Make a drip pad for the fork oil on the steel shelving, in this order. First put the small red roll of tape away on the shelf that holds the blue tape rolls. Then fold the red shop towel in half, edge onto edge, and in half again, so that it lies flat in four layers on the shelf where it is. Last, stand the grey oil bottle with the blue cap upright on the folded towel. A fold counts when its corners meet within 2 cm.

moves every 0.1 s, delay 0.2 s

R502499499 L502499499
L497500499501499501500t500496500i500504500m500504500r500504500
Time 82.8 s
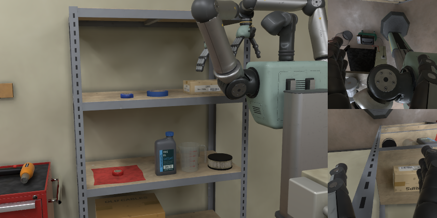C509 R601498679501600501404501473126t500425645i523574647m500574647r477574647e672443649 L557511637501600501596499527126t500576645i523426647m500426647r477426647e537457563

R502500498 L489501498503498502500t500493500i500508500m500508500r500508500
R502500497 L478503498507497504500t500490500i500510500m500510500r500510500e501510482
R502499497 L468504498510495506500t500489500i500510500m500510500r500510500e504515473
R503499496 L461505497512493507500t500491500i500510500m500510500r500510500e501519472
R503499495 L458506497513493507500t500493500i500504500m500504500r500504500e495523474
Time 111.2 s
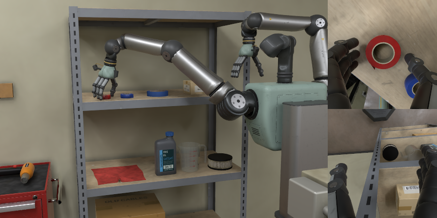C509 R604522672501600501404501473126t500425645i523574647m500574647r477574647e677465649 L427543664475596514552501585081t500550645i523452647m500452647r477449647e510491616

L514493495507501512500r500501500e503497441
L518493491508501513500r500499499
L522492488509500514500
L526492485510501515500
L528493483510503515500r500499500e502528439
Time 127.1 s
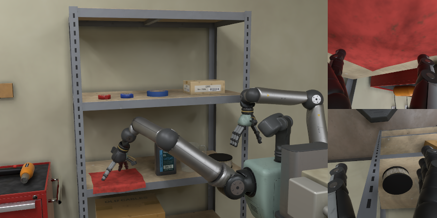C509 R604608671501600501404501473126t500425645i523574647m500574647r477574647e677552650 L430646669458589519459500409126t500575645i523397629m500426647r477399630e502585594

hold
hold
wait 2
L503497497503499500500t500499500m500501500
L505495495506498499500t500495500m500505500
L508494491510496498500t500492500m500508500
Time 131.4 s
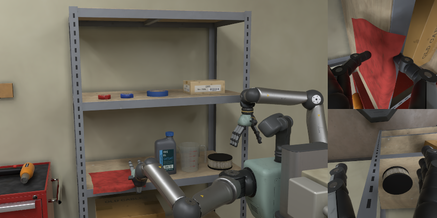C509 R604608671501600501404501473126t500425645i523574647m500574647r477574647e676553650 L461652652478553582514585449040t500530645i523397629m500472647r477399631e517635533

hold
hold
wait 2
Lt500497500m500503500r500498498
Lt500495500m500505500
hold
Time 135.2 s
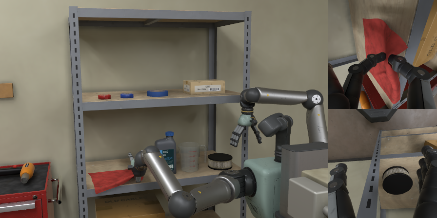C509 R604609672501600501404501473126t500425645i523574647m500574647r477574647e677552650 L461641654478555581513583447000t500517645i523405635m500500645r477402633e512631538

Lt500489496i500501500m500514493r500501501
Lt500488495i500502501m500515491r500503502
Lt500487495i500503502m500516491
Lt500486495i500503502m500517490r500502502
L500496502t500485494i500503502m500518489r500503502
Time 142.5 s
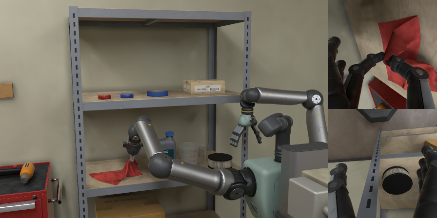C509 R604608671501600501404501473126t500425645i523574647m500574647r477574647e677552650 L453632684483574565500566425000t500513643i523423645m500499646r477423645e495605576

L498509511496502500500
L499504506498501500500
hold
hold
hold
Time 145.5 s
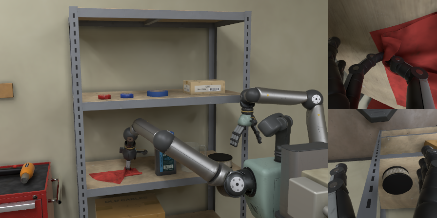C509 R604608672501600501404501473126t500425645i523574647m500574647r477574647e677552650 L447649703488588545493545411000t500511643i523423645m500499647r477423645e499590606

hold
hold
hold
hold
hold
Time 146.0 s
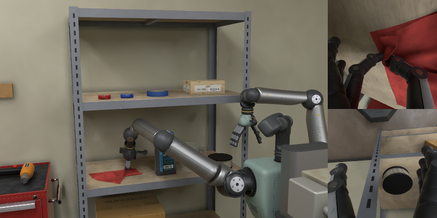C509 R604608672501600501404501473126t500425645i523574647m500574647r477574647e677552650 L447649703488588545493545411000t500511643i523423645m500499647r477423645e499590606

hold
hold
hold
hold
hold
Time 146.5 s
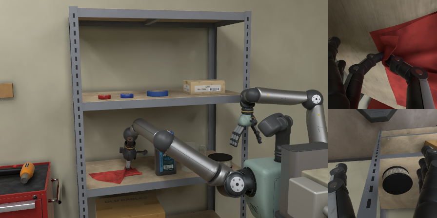C509 R604608672501600501404501473126t500425645i523574647m500574647r477574647e677552650 L447649703488588545493545411000t500511642i523423645m500499647r477423645e499590606

hold
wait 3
L504499499
L507499498
L506498498
hold
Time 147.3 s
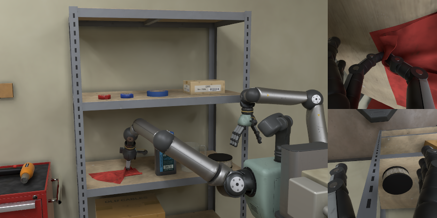C509 R604608672501600501404501473126t500425645i523574647m500574647r477574647e677552650 L447649703488588545493545411000t500511642i523423645m500499647r477423645e499590606

hold
hold
Lt500483492i500497499m500531477r500497499
Lt500495497i500489494m500511490r500490495
Lt500510502i500484491m500486499r500482490
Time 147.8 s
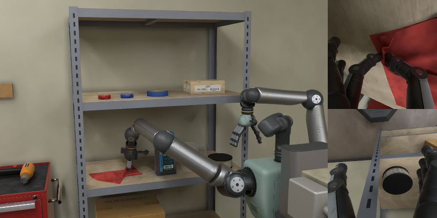C509 R604608672501600501404501473126t500425645i523574647m500574647r477574647e677552650 L448649703488588545493545411000t500511642i523422645m500499647r477423645e499590605

Lt500516503i500482489m500477500r500483489
Lt500519503i500484489m500475501r500487491
Lt500513502m500485501r500491493
Lt500512502m500495500r500494495
Lt500510502
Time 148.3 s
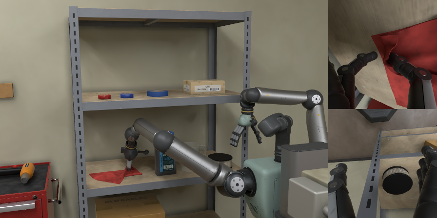C509 R604608672501600501404501473126t500425645i523574647m500574647r477574647e677552650 L449649703488588546493545411023t500520643i523402633m500480646r477404634e499589605

L500502500t500510502
L500503503t500511502
L500503505
L500503506t500510502
L500504506
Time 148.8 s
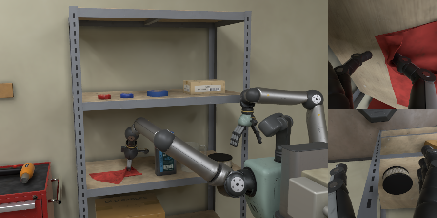C509 R604608671501600501404501473126t500425645i523574647m500574647r477574647e677552650 L449648704488588546493545411034t500525644i523398630m500474646r477398629e499589606

L500504506t500508502
L500504506
L500504506t500507502
L500504508t500506502
L500502510
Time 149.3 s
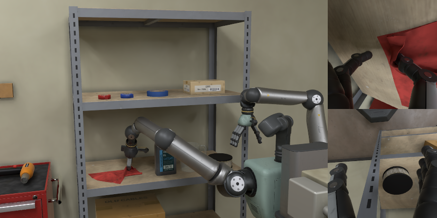C509 R604608671501600501404501473126t500425645i523574647m500574647r477574647e676552650 L448647707488588545493544411037t500529644i523398630m500474646r477398629e500588611

L499500512t500505502
L499499513t500504502
L500495509503501501500t500502501
L500490500506503504500t500500501
L500485493509505506500t500498500
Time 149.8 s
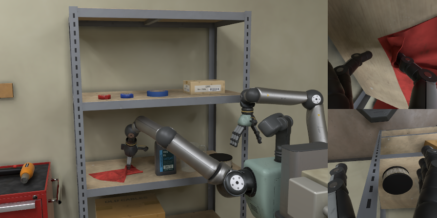C509 R604609672501600501404501473126t500425645i523574647m500574647r477574647e676552650 L448647713488588545493544411040t500532646i523398630m500474646r477398629e502588617

L500482490510505506500t500495499
L500484492509504505500
L500487495507504505500
L501492497505503504500t500498499
L501496498
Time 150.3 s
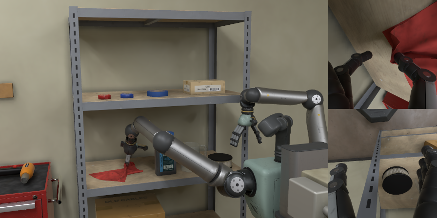C509 R604608671501600501404501473126t500425645i523574647m500574647r477574647e677552650 L447640711484580558482556419038t500529646i523398630m500474646r477398629e498591603

hold
hold
hold
hold
L502499500499501500500t500502500m500498500
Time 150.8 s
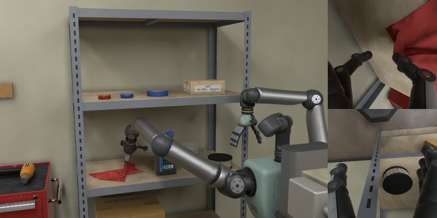C509 R604608672501600501404501473126t500425645i523574647m500574647r477574647e677552650 L446638710483577562478558422036t500527645i523398630m500474646r477398629e497592599

L503499501497502501500t500506500m500495500
L503499503495503503500t500509500m500491500
L503499504493504504500t500511500m500489500
L503501504491504505500t500512500m500489500
L504502504489506506500t500512500m500488500
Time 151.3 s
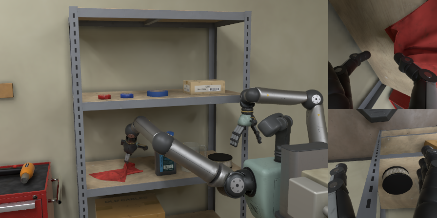C509 R604608671501600501404501473126t500425645i523574647m500574647r477574647e677552650 L447638711483580558473553420047t500533645i523398630m500468646r477398629e500588604

L505503504488507507500t500512500m500488500
L505504504487507508500t500513500m500488500
L505505505486507508500t500513500m500489500
L505505505486507507500t500513500m500489500
L506505504488507507500t500514500m500489500e512499531
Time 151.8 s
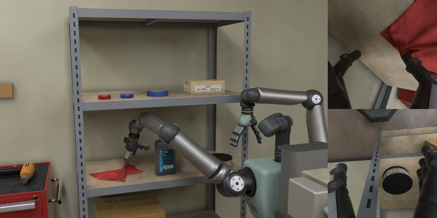C509 R604608672501600501404501473126t500425645i523574647m500574647r477574647e677552650 L449641714478588541458530414082t500550645i523398630m500450647r477398629e508581620

L505505502489506507500t500512500m500488500e508503526
L504504501490505506500t500512500m500488500e507504524
L504503503492505505500t500511500m500489500e507504521
L504502503494503503500t500506501m500492500e505505516
L504500502496502502500t500505500e502505512
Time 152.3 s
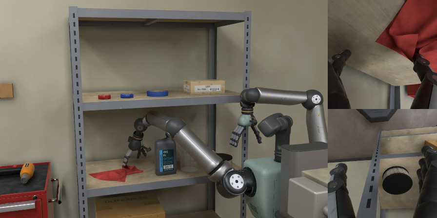C509 R604608671501600501404501473126t500425645i523574647m500574647r477574647e677552650 L451644716472592526446507416115t500567645i523398630m500434647r477398629e513581632

L503500501t500503499m500499500e499505507
L503499501e499504505
L503499502e500503505
L504498502e500503505
L503498502
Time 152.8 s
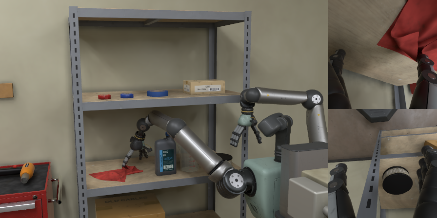C509 R604608671501600501404501473126t500425645i523574647m500574647r477574647e677552650 L452645717470593521443500418126t500575645i523398630m500426647r477398629e514583637

L503499502
L503499502
L503499502
L503498502
L504498502e498505504
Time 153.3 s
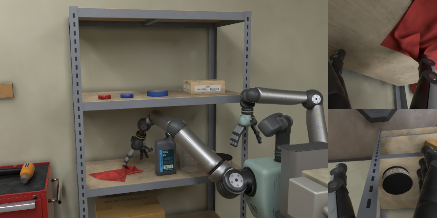C509 R604608672501600501404501473126t500425645i523574647m500574647r477574647e677552650 L453645719470593521443500418126t500575645i523398630m500426647r477398629e514583638

L503499502e498506504
L502499501e499505504
L503498501e500504505
L504498502
L503499502
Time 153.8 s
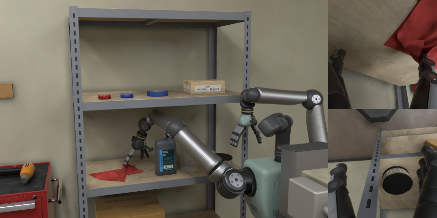C509 R604608672501600501404501473126t500425645i523574647m500574647r477574647e677552650 L454645720470593521443500418126t500575645i523398630m500426647r477398629e514585639

L503499502
L503499502
L503498501e498505504
L503498501e498506504
hold
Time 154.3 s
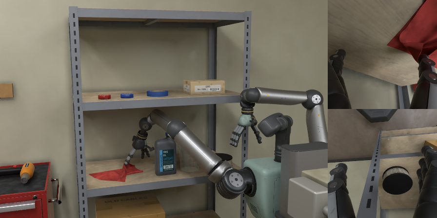C509 R604608672501600501404501473126t500425645i523574647m500574647r477574647e677552650 L455645722470593521443500418126t500575645i523398630m500426647r477398629e514586641

L502499500
hold
hold
hold
hold
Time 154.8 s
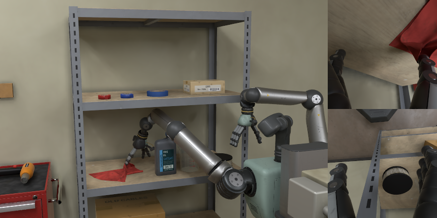C509 R604608672501600501404501473126t500425645i523574647m500574647r477574647e677552650 L455645722470593521443500418126t500575645i523398630m500426647r477398629e514586642

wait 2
L503497496502500501500
L505496494505501501500
L505494492506502501500
L504492493507502501500
L502489496508504502500
L498487497509506503500
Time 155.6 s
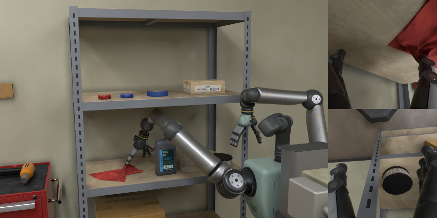C509 R604608671501600501404501473126t500425645i523574647m500574647r477574647e677552650 L456643720469591528442505419126t500575645i523398630m500426647r477398629e510585633

L496486497509507503500
L495486496509506503500
L493486494510506504500
L489488490510505504500
L481493480507502504500
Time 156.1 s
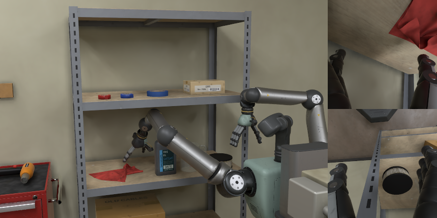C509 R604608672501600501404501473126t500425645i523574647m500574647r477574647e677552650 L454637719468583546433514427126t500575645i523398630m500426647r477398629e503586617

L474498470505499505500
L473501466504497506500
L475503464502496505500
L487505463498496504500
L501507461495497503500
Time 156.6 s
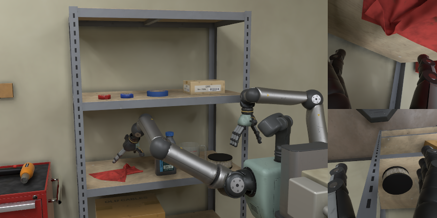C509 R604608671501600501404501473126t500425645i523574647m500574647r477574647e677552650 L439635703460574554432516428126t500575645i523398630m500426647r477398629e494597596

L510508461493497502500
L513509463493497501500e503502480
L511507471494497500500e507492484
L508504478495497500500e507490489
L505502488e504493496
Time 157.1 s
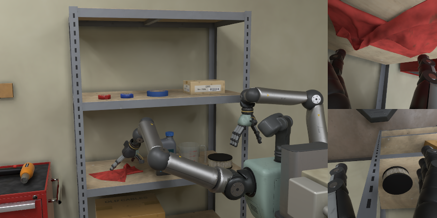C509 R604608671501600501404501473126t500425645i523574647m500574647r477574647e677552650 L442640683455578544436506424126t500575645i523398630m500426647r477398629e494602583

hold
L501500499499500499500
L501499499
hold
hold
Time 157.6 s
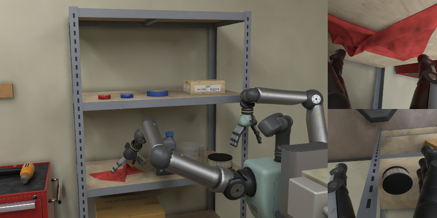C509 R604608672501600501404501473126t500425645i523574647m500574647r477574647e677552650 L443641680455579541437504423126t500575645i523398630m500426647r477398629e495600582

hold
L501501500498500498500
L501504502495500496500e506482514
L501508504492501493500e511473523
L501510505490501491500e513471532
L500510505489501490500e512474538
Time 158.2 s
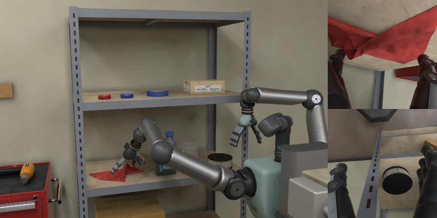C509 R604608671501600501404501473126t500425645i523574647m500574647r477574647e677552650 L443643681459583537437503423126t500575645i523398630m500426647r477398629e497596585

L500510504490501491500e509483538
L500510502492500492500
L500508500495500494500
L501506499496500495500
L501506499496500495500
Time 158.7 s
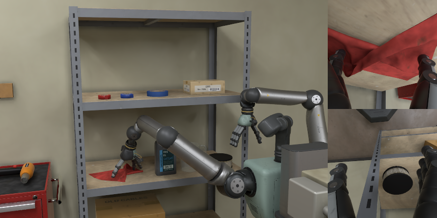C509 R604608672501600501404501473126t500425645i523574647m500574647r477574647e677553650 L443650683475595521436500423126t500575645i523398630m500426647r477398629e503585605

L501503500
hold
hold
Lt500499501
hold
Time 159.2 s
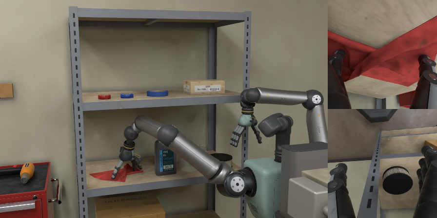C509 R604608672501600501404501473126t500425645i523574647m500574647r477574647e677553650 L443651683479596518436500423126t500576644i523398630m500425646r477398629e503584610

hold
hold
Lt500498501m500502501
L501502496500501500500
L502502491500503500500
L503503486500504499500
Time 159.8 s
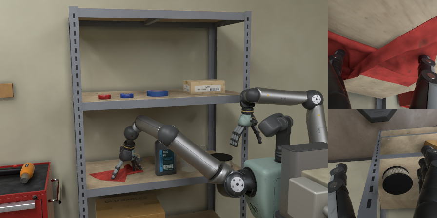C509 R604608672501600501404501473126t500425645i523574647m500574647r477574647e676553650 L443651683479596518435500424126t500576645i523398630m500425646r477398629e503584609

L504503483499505499500
L504503482499506499500m500503501
L503503482500506499500e501498484
L503503482500505499500m500504501e503496484
L504503482499505499500
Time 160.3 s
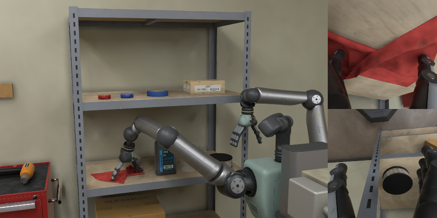C509 R604608671501600501404501473126t500425645i523574647m500574647r477574647e676553650 L444651675481596519428500431126t500576645i523398630m500425646r477398629e503584601

L503503483499505499500
L503503485500505499500
L503500488501504501500t500498500
L502495493503501503500
L502491497507500505500
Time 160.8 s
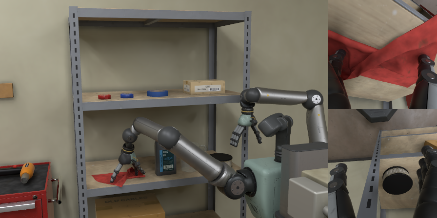C509 R604608672501600501404501473126t500425645i523574647m500574647r477574647e676552650 L446651668483596521422499438126t500575645i523398630m500427646r477398629e504583593

L502489498510500507500t500501500m500500501
L503490498512500509500m500498500
L503490499512500510500
L503491499511500509500
R501500500 L502493500508500507500
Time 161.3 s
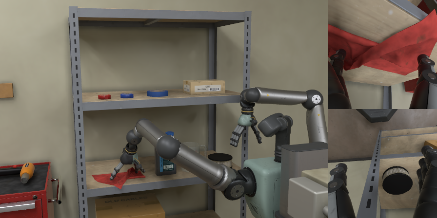C509 R604608671501600501404501473126t500425645i523574647m500574647r477574647e677552650 L446646667470588537422500437126t500575645i523398630m500426647r477398629e502591575

L502496500505500504500
hold
hold
hold
hold
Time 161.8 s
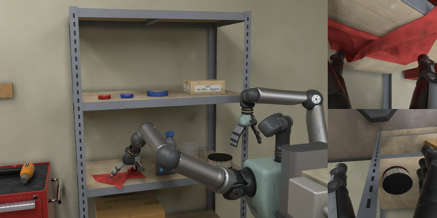C509 R604609672501600501404501473126t500425645i523574647m500574647r477574647e677552650 L446645667465582544422500437126t500575645i523398630m500426647r477398629e502596569

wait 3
L502498497502498499500t500497500m500503500
L502497495504495498500t500493500m500507500
L501495494507492496500t500491499m500509499
L501494493509490495500t500490499m500510499
L501494492510488494500t500491499m500510499
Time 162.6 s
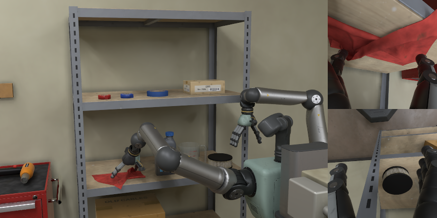C509 R604609672501600501404501473126t500425645i523574647m500574647r477574647e677552650 L446644666464581547427507432118t500569646i523398630m500434647r477398629e502599566

L501494492511487494500t500492500m500510500
L501494491511487494500t500493500m500510500
L501493491511488494500t500494500m500511500
L502493492511488494500t500493500m500511500
L502494492511487493500t500493500m500512500
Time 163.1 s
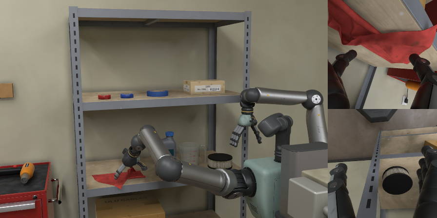C509 R604609672501600501404501473126t500425645i523574647m500574647r477574647e677553650 L446641662462575553444527422093t500558645i523398630m500448647r477398629e503604559

L501495491511487493500t500492500m500512500
L501494491511487494500t500491500m500512500
L501494491511488494500t500491500m500511500
L501494491511489493500t500491500m500505500
L501496489511491491500t500491500m500505500
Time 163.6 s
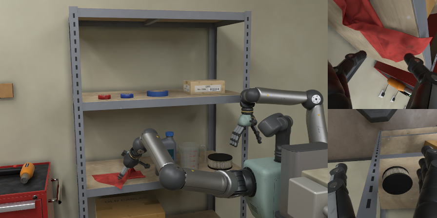C509 R604609672501600501404501473126t500425645i523574647m500574647r477574647e677553650 L446638657457567560472553420062t500547645i523398630m500467647r477398629e506611550

L499498485511492489500t500491500
L498500483511496488500t500490500
L498502482512499487500t500497500
L497503481512500487500t500494498i500501500m500512497r500502502
L497504480512500487500t500498500i500499499m500501500r500499500
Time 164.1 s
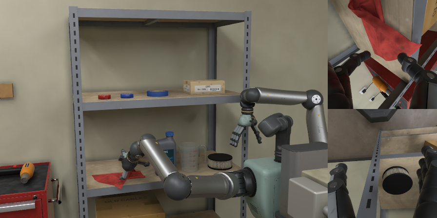C509 R604609672501600501404501473126t500425645i523574647m500574647r477574647e676553650 L445638649463562569494572431046t500535645i523398630m500471647r477398629e511618542

L497505481512500487500t500495500
L497508483511500487500
L498518489508500490500i500497497
L499528496505500494500
L499527501i500497497m500499500
